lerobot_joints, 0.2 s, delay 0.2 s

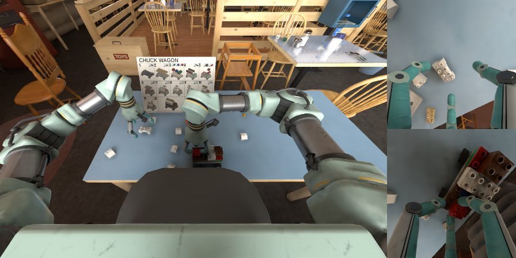R joints 80 16 -88 114 -134 114 58, 380 -11 792, -6 -1 -100, -100 -3 6, 30, tips 0 -21 145, 22 11 146, -22 10 146. L joints 64 44 -62 98 -152 128 173, 509 266 784, 0 0 -100, -99 16 0, 92, tips 0 54 146, 46 -27 147, -47 -27 147. Torso joints 257. Base. Head 0 52. Camera 101 1 1286, 62 0 -79, 0 -100 0
{"right_j1.pos": 80.0, "right_j2.pos": 16.1, "right_j3.pos": -88.2, "right_j4.pos": 113.6, "right_j5.pos": -133.8, "right_j6.pos": 114.1, "right_j7.pos": 57.9, "right_grip.pos": 21, "right_thumb_x.pos": 0.0, "right_thumb_y.pos": -21.2, "right_thumb_z.pos": 145.1, "right_index_x.pos": 21.7, "right_index_y.pos": 10.8, "right_index_z.pos": 146.1, "right_middle_x.pos": -22.0, "right_middle_y.pos": 10.1, "right_middle_z.pos": 145.7, "left_j1.pos": 64.4, "left_j2.pos": 43.7, "left_j3.pos": -61.5, "left_j4.pos": 98.2, "left_j5.pos": -152.4, "left_j6.pos": 127.5, "left_j7.pos": 173.3, "left_grip.pos": 65, "left_thumb_x.pos": 0.0, "left_thumb_y.pos": 54.1, "left_thumb_z.pos": 146.4, "left_index_x.pos": 46.4, "left_index_y.pos": -27.1, "left_index_z.pos": 146.8, "left_middle_x.pos": -46.8, "left_middle_y.pos": -27.3, "left_middle_z.pos": 146.8, "t1.pos": 257.1, "forward.pos": 0.0, "left.pos": 0.0, "turn_left.pos": 0.0, "pan.pos": 0.0, "tilt.pos": 51.6}

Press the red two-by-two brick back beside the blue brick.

{"right_j1.pos": 79.4, "right_j2.pos": 16.1, "right_j3.pos": -88.6, "right_j4.pos": 113.4, "right_j5.pos": -134.3, "right_j6.pos": 113.6, "right_j7.pos": 58.0, "right_grip.pos": 11, "right_thumb_x.pos": 0.0, "right_thumb_y.pos": -21.0, "right_thumb_z.pos": 145.0, "right_index_x.pos": 16.3, "right_index_y.pos": 9.7, "right_index_z.pos": 144.4, "right_middle_x.pos": -17.4, "right_middle_y.pos": 9.5, "right_middle_z.pos": 144.3, "left_j1.pos": 64.4, "left_j2.pos": 43.7, "left_j3.pos": -61.5, "left_j4.pos": 98.2, "left_j5.pos": -152.4, "left_j6.pos": 127.5, "left_j7.pos": 173.3, "left_grip.pos": 65, "left_thumb_x.pos": 0.0, "left_thumb_y.pos": 53.9, "left_thumb_z.pos": 146.4, "left_index_x.pos": 46.7, "left_index_y.pos": -27.2, "left_index_z.pos": 146.8, "left_middle_x.pos": -47.2, "left_middle_y.pos": -27.4, "left_middle_z.pos": 146.8, "t1.pos": 257.1, "forward.pos": 0.0, "left.pos": 0.0, "turn_left.pos": 0.0, "pan.pos": 0.1, "tilt.pos": 51.6}
